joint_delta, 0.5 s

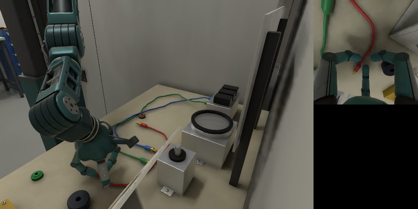R joints 52 38 41 29 -108 49, 389 -315 18, -2 0 -100, -15 -99 0, 26, tips 0 -21 137, 18 11 137, -18 11 137. Torso joints 841. Base. Camera 669 -585 429, -35 80 -48, 92 40 -1

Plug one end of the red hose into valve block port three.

R507483523496489493501t500499500i501500500m500500500 B500500500
